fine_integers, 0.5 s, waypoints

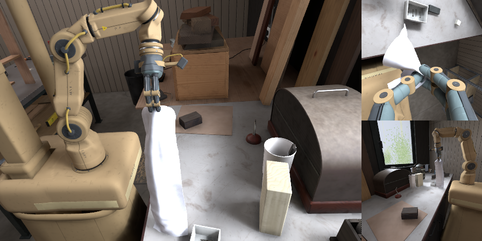R 321 -55 369, 0 -50 -87, 0 -87 50, 0, tips 0 -7 122, 10 3 124, -10 3 123. Camera 436 -550 644, -9 84 -54, 99 5 -9
32119,-5454,36921,26165,21,13,0,0,-655,12248,967,303,12355,-967,347,12330

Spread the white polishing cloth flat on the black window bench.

32696,3581,26921,27748,47,66,31,0,-34,11990,967,-206,12109,-967,-133,12116
